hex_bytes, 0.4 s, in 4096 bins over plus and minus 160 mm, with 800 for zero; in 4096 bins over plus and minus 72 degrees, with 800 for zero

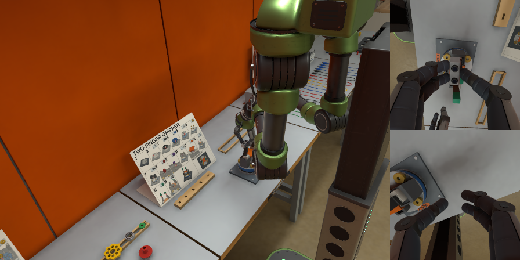R 301 930 1286, 0 100 0, 86 0 50, 20, tips 0 -19 146, 12 18 146, -12 18 147. L 149 860 1145, 0 100 1, -77 -1 64, 12, tips 0 14 146, 12 -15 146, -12 -14 147. Base. Camera 1883, -6 56 83, 99 10 0

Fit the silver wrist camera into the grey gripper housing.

805805803800800800D768008008008008008008008008006057A99567F680C801FFF800800800800800800800800800800800800
